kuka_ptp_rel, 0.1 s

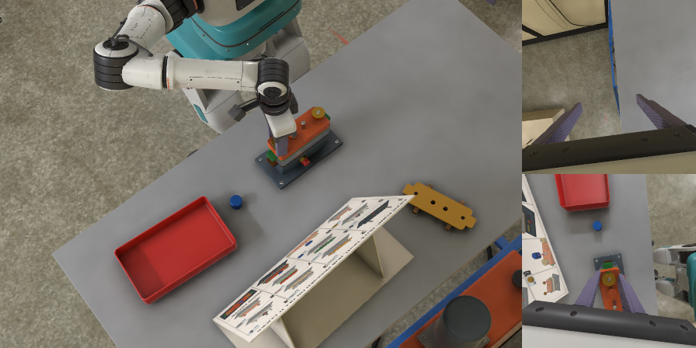R joints 137 43 -125 103 -58 84 159, 433 -234 1043, 0 0 -100, -93 37 0, 41. L joints -35 134 26 72 129 -86 4, 493 453 1059, 0 0 -100, 0 -100 0, 128. Torso joints 330. Base. Camera 1082 -727 2562, -36 24 -90, 65 76 -6

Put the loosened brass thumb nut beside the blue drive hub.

R: GRIP(0.6)
